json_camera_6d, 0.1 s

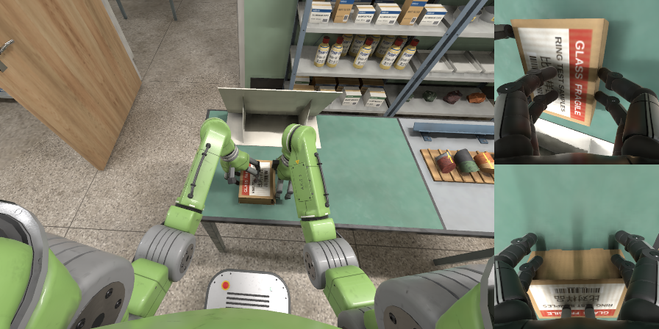R 127 65 789, -5 52 85, -6 85 -53, 102, tips 18 -59 147, 18 58 147, -18 58 147, -18 -59 147. L -2 45 771, 33 51 79, -94 13 32, 52, tips 19 35 147, 18 -34 147, -18 -34 147, -18 35 147. Base. Head 4 58. Camera 1601, 0 -53 -85
{"right": {"position": [0.127, 0.065, 0.789], "rotation": [0.997, 0.075, 0.016, -0.056, 0.849, -0.526], "gripper": 0.102, "thumb": [0.018, -0.059, 0.147], "index": [0.018, 0.058, 0.147], "middle": [-0.018, 0.058, 0.147], "ring": [-0.018, -0.059, 0.147]}, "left": {"position": [-0.002, 0.045, 0.771], "rotation": [-0.061, 0.849, -0.525, -0.940, 0.128, 0.315], "gripper": 0.052, "thumb": [0.019, 0.035, 0.147], "index": [0.018, -0.034, 0.147], "middle": [-0.018, -0.034, 0.147], "ring": [-0.018, 0.035, 0.147]}, "base": [0.000, 0.000, 0.000], "head": [0.071, 1.014]}

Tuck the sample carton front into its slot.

{"right": {"position": [0.124, 0.064, 0.789], "rotation": [0.997, 0.075, 0.016, -0.056, 0.848, -0.526], "gripper": 0.102, "thumb": [0.018, -0.060, 0.147], "index": [0.018, 0.059, 0.147], "middle": [-0.018, 0.060, 0.146], "ring": [-0.018, -0.060, 0.146]}, "left": {"position": [0.000, 0.045, 0.771], "rotation": [-0.061, 0.849, -0.525, -0.939, 0.130, 0.319], "gripper": 0.048, "thumb": [0.019, 0.031, 0.147], "index": [0.018, -0.034, 0.147], "middle": [-0.018, -0.034, 0.147], "ring": [-0.018, 0.030, 0.146]}, "base": [0.000, 0.000, 0.000], "head": [0.071, 1.013]}
